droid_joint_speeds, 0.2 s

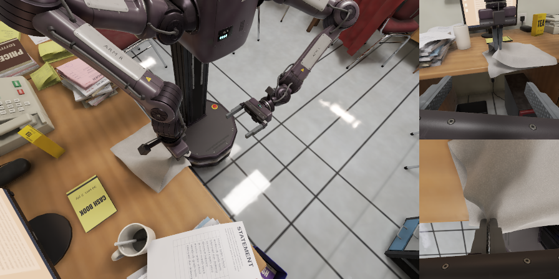R joints -2 118 -22 133 -54 6 38, 303 -382 66, 0 0 -100, -100 -3 0, 2. L joints 79 33 -125 108 19 18 -126, 359 -128 90, -8 -98 -17, -98 11 -17, 110. Torso joints 628. Camera 577 -499 712, -33 34 -88, 64 77 6

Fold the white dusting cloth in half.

[-0.02, -0.02, 0.01, 0.00, 0.00, -0.02, 0.00, 1.00, 0.00, 0.00, 0.00, 0.00, 0.00, 0.00, 0.00, 0.00, 0.000]
